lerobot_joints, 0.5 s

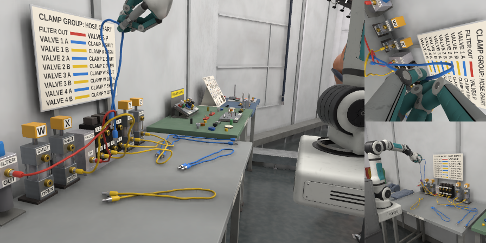R joints -22 -10 107 -24 31 101, 619 174 480, 81 11 -57, 30 -92 26, 14, tips 0 -10 147, -20 7 93, 16 21 147, -5 8 146, 12 4 124. Torso joints 670. Base. Camera 159 806 393, 40 -89 -22, -91 -41 1
{"j1.pos": -22.3, "j2.pos": -10.2, "j3.pos": 106.7, "j4.pos": -23.9, "j5.pos": 31.4, "j6.pos": 101.2, "grip.pos": 9, "thumb_x.pos": 0.0, "thumb_y.pos": -9.8, "thumb_z.pos": 147.5, "index_x.pos": -20.0, "index_y.pos": 6.8, "index_z.pos": 93.0, "middle_x.pos": 15.7, "middle_y.pos": 21.2, "middle_z.pos": 146.7, "ring_x.pos": -5.3, "ring_y.pos": 7.7, "ring_z.pos": 146.3, "little_x.pos": 12.4, "little_y.pos": 3.7, "little_z.pos": 124.3, "t1.pos": 670.4, "forward.pos": 0.0, "left.pos": 0.0, "turn_left.pos": 0.0}

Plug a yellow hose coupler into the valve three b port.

{"j1.pos": -21.9, "j2.pos": -10.2, "j3.pos": 106.5, "j4.pos": -23.2, "j5.pos": 31.4, "j6.pos": 100.4, "grip.pos": 0, "thumb_x.pos": 0.0, "thumb_y.pos": -4.7, "thumb_z.pos": 144.6, "index_x.pos": -20.0, "index_y.pos": 6.7, "index_z.pos": 93.9, "middle_x.pos": 15.3, "middle_y.pos": 20.9, "middle_z.pos": 146.6, "ring_x.pos": -2.3, "ring_y.pos": 4.1, "ring_z.pos": 143.7, "little_x.pos": 12.7, "little_y.pos": 3.6, "little_z.pos": 124.0, "t1.pos": 670.5, "forward.pos": 0.1, "left.pos": -0.1, "turn_left.pos": 0.0}
